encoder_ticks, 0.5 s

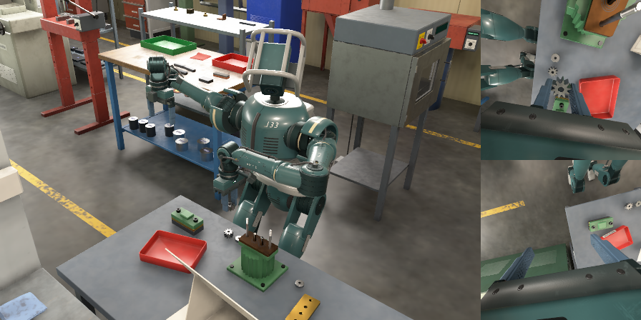R joints 149 71 -110 115 -57 115 -132, 308 -330 1165, 0 0 -100, 0 100 0, 110. L joints 98 30 -91 117 97 -90 -2, 362 68 968, 0 1 -100, 100 1 0, 33. Torso joints 365. Base. Camera 1287 913 1867, -66 -57 -50, -65 76 0
3742,2861,801,3356,1401,3356,543,110,3158,2387,1011,3377,3153,1027,2020,33,365,0,0,2048

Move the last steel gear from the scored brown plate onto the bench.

3742,2863,800,3359,1400,3354,544,110,3040,2219,910,3305,2999,1127,2126,0,367,0,0,2048
